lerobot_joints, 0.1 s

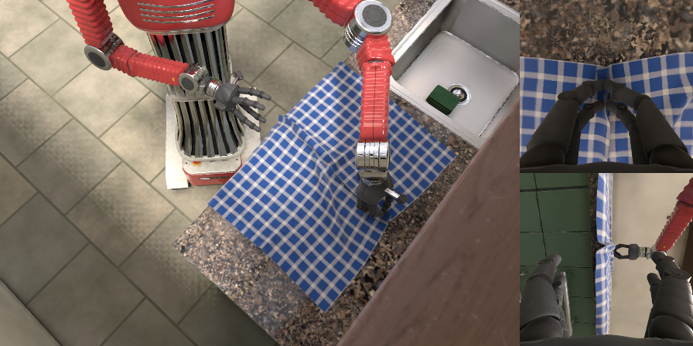R joints 7 9 -62 107 -12 -17 21, 354 219 920, 54 84 -9, 4 7 100, 126, tips 18 -74 146, 18 73 146, -18 74 147, -18 -74 147. L joints 76 47 -78 59 -117 72 -35, 675 504 936, 28 24 -93, 64 -77 0, 0, tips 18 2 147, 18 -7 148, -18 -9 148, -18 6 147. Torso joints 490. Camera 950 166 1990, -35 3 -93, 8 100 0
{"right_j1.pos": 7.1, "right_j2.pos": 8.6, "right_j3.pos": -61.6, "right_j4.pos": 106.6, "right_j5.pos": -12.3, "right_j6.pos": -17.4, "right_j7.pos": 20.6, "right_grip.pos": 100, "right_thumb_x.pos": 18.1, "right_thumb_y.pos": -74.0, "right_thumb_z.pos": 146.4, "right_index_x.pos": 18.4, "right_index_y.pos": 73.4, "right_index_z.pos": 146.5, "right_middle_x.pos": -18.4, "right_middle_y.pos": 73.5, "right_middle_z.pos": 146.8, "right_ring_x.pos": -18.4, "right_ring_y.pos": -74.3, "right_ring_z.pos": 146.6, "left_j1.pos": 76.0, "left_j2.pos": 47.0, "left_j3.pos": -78.0, "left_j4.pos": 58.8, "left_j5.pos": -116.9, "left_j6.pos": 71.5, "left_j7.pos": -35.3, "left_grip.pos": 0, "left_thumb_x.pos": 18.1, "left_thumb_y.pos": 2.3, "left_thumb_z.pos": 147.3, "left_index_x.pos": 18.4, "left_index_y.pos": -6.9, "left_index_z.pos": 147.9, "left_middle_x.pos": -18.4, "left_middle_y.pos": -9.3, "left_middle_z.pos": 147.8, "left_ring_x.pos": -18.4, "left_ring_y.pos": 6.4, "left_ring_z.pos": 147.4, "t1.pos": 489.8}

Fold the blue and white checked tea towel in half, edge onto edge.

{"right_j1.pos": 7.3, "right_j2.pos": 8.6, "right_j3.pos": -61.6, "right_j4.pos": 106.2, "right_j5.pos": -12.2, "right_j6.pos": -17.2, "right_j7.pos": 20.6, "right_grip.pos": 100, "right_thumb_x.pos": 18.1, "right_thumb_y.pos": -71.0, "right_thumb_z.pos": 146.4, "right_index_x.pos": 18.4, "right_index_y.pos": 70.4, "right_index_z.pos": 146.5, "right_middle_x.pos": -18.4, "right_middle_y.pos": 71.5, "right_middle_z.pos": 146.8, "right_ring_x.pos": -18.4, "right_ring_y.pos": -71.3, "right_ring_z.pos": 146.6, "left_j1.pos": 76.0, "left_j2.pos": 47.0, "left_j3.pos": -78.0, "left_j4.pos": 58.7, "left_j5.pos": -116.9, "left_j6.pos": 71.5, "left_j7.pos": -35.3, "left_grip.pos": 0, "left_thumb_x.pos": 18.1, "left_thumb_y.pos": -24.4, "left_thumb_z.pos": 130.2, "left_index_x.pos": 18.4, "left_index_y.pos": 30.5, "left_index_z.pos": 121.5, "left_middle_x.pos": -18.4, "left_middle_y.pos": 28.6, "left_middle_z.pos": 123.1, "left_ring_x.pos": -18.4, "left_ring_y.pos": -30.3, "left_ring_z.pos": 122.2, "t1.pos": 489.8}
